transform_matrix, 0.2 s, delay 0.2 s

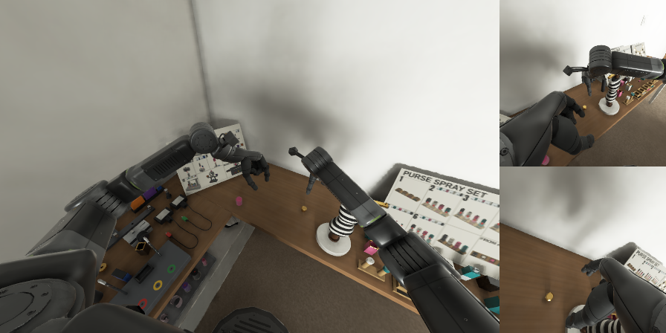R 596 -121 975, 0 0 -100, 82 -57 0, 90, tips 15 -4 125, 23 100 126, 6 101 125, -10 40 66, -21 39 59. L 434 84 1106, -28 -47 -84, -86 52 0, 23, tips 15 -21 125, 15 -73 126, 6 -43 74, -10 -40 66, -21 -39 60. Base. Head 15 42. Camera 74 23 1495, 72 19 -66, 26 -97 0
right matrix: 0.570 0.822 -0.004 0.596 0.822 -0.570 -0.005 -0.121 -0.006 -0.001 -1.000 0.975; gripper: 0.090; thumb: 0.015 -0.004 0.125; index: 0.023 0.100 0.126; middle: 0.006 0.101 0.125; ring: -0.010 0.040 0.066; little: -0.021 0.039 0.059
left matrix: -0.433 -0.856 -0.281 0.434 -0.717 0.517 -0.467 0.084 0.545 -0.001 -0.838 1.106; gripper: 0.023; thumb: 0.015 -0.021 0.125; index: 0.015 -0.073 0.126; middle: 0.006 -0.043 0.074; ring: -0.010 -0.040 0.066; little: -0.021 -0.039 0.060
base: 0.000 0.000 0.000
head: 0.264 0.724

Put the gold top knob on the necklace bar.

right matrix: 0.570 0.822 -0.002 0.595 0.822 -0.570 -0.004 -0.117 -0.005 0.001 -1.000 0.891; gripper: 0.052; thumb: 0.015 0.017 0.125; index: 0.023 0.081 0.126; middle: 0.006 0.081 0.125
left matrix: -0.434 -0.856 -0.281 0.434 -0.718 0.517 -0.466 0.084 0.544 0.000 -0.839 1.106; thumb: 0.015 -0.020 0.125; index: 0.015 -0.072 0.126
head: 0.266 0.724
